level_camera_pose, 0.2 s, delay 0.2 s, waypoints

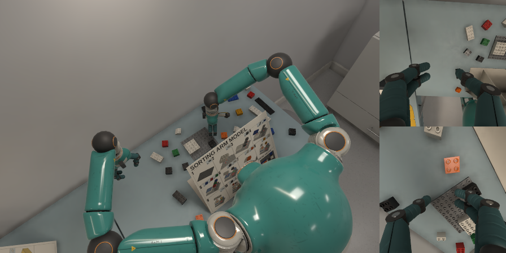R 19 1071 622, 0 100 0, 0 0 -100, 45, tips 0 -32 145, 12 31 146, -12 31 146. L -323 868 333, 0 100 0, 81 0 59, 49, tips 0 34 145, 12 -32 146, -12 -32 146. Base. Camera 1932, -8 86 51, 100 9 0
R505768406500600500500500400045t500500500i500500500m500500500 L419717333500600500581500559049t500500500i500500500m500500500 B500500500

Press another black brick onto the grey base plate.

R504768415500600500470500405045i500499500 L419717333500600500580500560049 B499500500
